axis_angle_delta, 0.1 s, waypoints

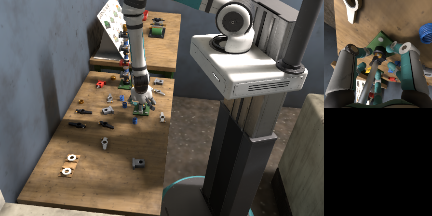R 297 -315 61, -16 -49 -86, 82 -55 16, 58, tips 0 -35 146, 42 -13 146, 20 28 146, -24 34 147, -39 -13 147. Base. Camera 596 873 937, -26 -76 -60, -96 28 6

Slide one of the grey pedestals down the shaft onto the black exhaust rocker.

position: 0.7 1.8 2.6; gripper: 6.5; thumb: 0.0 -0.6 0.0; index: 0.3 -0.1 0.0; middle: 0.4 0.5 0.0; ring: -0.2 0.2 0.0; little: -0.3 -0.1 0.0
